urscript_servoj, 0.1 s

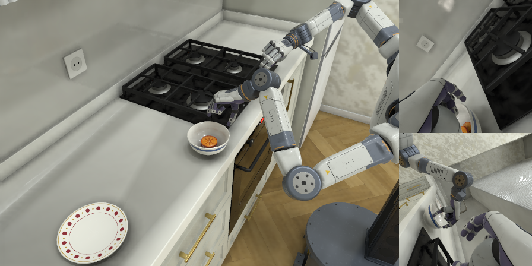R joints 120 45 -118 113 -131 -6 -151, 552 2 161, 54 52 -66, -6 80 59, 43, tips 15 18 125, 23 76 125, 7 76 125, -10 40 66, -21 39 60. L joints 60 40 -37 107 32 -96 29, 631 263 80, 20 21 -96, -98 5 -20, 43, tips 15 -7 124, 15 -86 126, 6 -44 74, -10 -40 66, -21 -39 59. Torso joints 602. Base. Camera 317 1096 758, 33 -69 -64, -91 -42 -1
servoj([2.0974, 0.7808, -2.0619, 1.9660, -2.2877, -0.1091, -2.6338]) # right
rq_move(140) # right
set_thumb([0.015, 0.018, 0.125]) # right
set_index([0.023, 0.076, 0.125]) # right
set_middle([0.007, 0.076, 0.125]) # right
set_ring([-0.010, 0.040, 0.066]) # right
set_little([-0.021, 0.039, 0.060]) # right
servoj([1.0546, 0.6897, -0.6391, 1.8649, 0.5559, -1.6693, 0.5013]) # left
rq_move(142) # left
set_thumb([0.015, -0.007, 0.124]) # left
set_index([0.015, -0.086, 0.126]) # left
set_middle([0.006, -0.044, 0.074]) # left
set_ring([-0.010, -0.040, 0.066]) # left
set_little([-0.021, -0.039, 0.059]) # left
set_torso([0.602])
set_base([0.000, 0.000, 0.0000])

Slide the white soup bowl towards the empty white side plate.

rq_move(139) # right
set_middle([0.007, 0.076, 0.124]) # right
servoj([1.0180, 0.6952, -0.6453, 1.8729, 0.5360, -1.6398, 0.5136]) # left
set_thumb([0.015, -0.007, 0.125]) # left
set_ring([-0.010, -0.040, 0.067]) # left
set_little([-0.021, -0.038, 0.059]) # left
